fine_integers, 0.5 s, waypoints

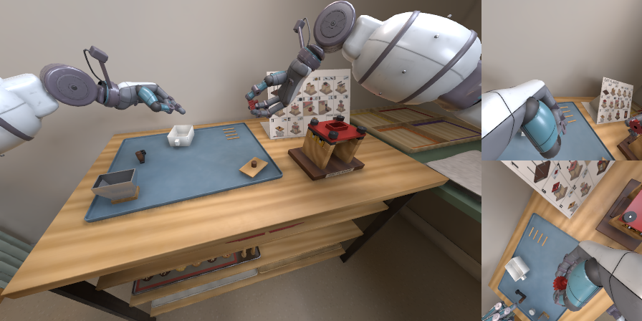R 764 -105 229, -4 94 -35, 28 -33 -90, 26, tips 21 32 153, 34 77 155, 9 80 154. L 802 138 196, 0 -80 -60, -100 0 0, 0, tips 30 -52 102, 26 -59 153, 8 -54 93. Camera 263 -9 402, 78 -8 -62, -11 -99 0
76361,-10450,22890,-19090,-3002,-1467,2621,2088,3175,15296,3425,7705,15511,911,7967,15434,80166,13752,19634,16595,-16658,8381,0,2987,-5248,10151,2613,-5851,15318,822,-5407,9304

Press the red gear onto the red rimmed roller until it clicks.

75326,-16161,23325,-19237,-3496,-1590,1085,2288,3874,15196,3280,7243,15385,811,7567,15334,79012,12424,20790,17324,-17221,7755,0,2987,-5501,9964,2546,-5985,15333,885,-5429,9344
